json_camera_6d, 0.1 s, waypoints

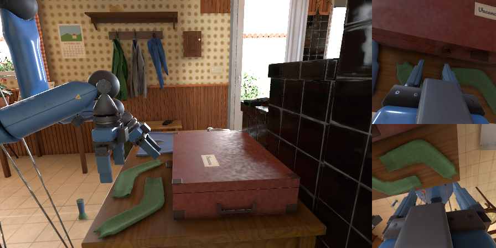R -198 122 563, 2 97 24, 0 24 -97, 94. L -115 108 790, 66 72 23, 6 25 -97, 50. Base. Camera 388, -2 -97 -24
{"right": {"position": [-0.198, 0.122, 0.563], "rotation": [1.000, -0.021, -0.007, -0.002, 0.244, -0.970], "gripper": 0.094}, "left": {"position": [-0.115, 0.108, 0.790], "rotation": [0.753, -0.648, -0.116, 0.064, 0.248, -0.967], "gripper": 0.050}, "base": [0.000, 0.000, 0.000]}

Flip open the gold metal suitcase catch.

{"right": {"position": [-0.199, 0.121, 0.563], "rotation": [1.000, -0.021, -0.007, -0.002, 0.244, -0.970], "gripper": 0.094}, "left": {"position": [-0.104, 0.122, 0.764], "rotation": [0.687, -0.715, -0.126, 0.069, 0.237, -0.969], "gripper": 0.050}, "base": [0.000, 0.000, 0.000]}
